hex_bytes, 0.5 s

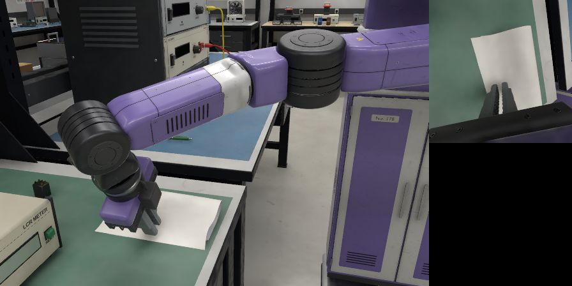R -121 397 571, 14 86 50, 23 -52 82, 9. Camera 1256, -1 38 92, 100 1 0

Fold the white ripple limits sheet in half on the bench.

80D8487FA7B580A7F5CDA
